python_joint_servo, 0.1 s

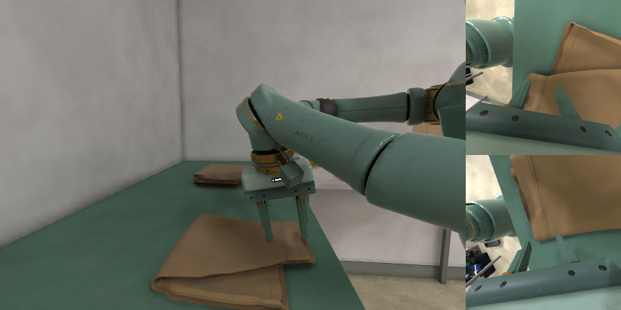R joints 102 19 -90 78 -116 109 -66, 551 -65 76, -18 9 -98, 98 0 -18, 50. L joints 81 21 -58 81 130 -138 17, 554 107 70, -18 -14 -97, 98 0 -18, 50. Torso joints 205. Base. Camera 590 547 259, 13 -98 -12, -99 -13 -1
right.servo_j([1.777, 0.329, -1.570, 1.357, -2.024, 1.898, -1.150])
right.gripper.move(0.050)
left.servo_j([1.415, 0.368, -1.009, 1.414, 2.269, -2.413, 0.304])
left.gripper.move(0.050)
torso.move(0.205)
base.move(0.000, 0.000, 0.000)

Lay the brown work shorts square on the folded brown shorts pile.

base.move(0.007, 0.001, 0.000)
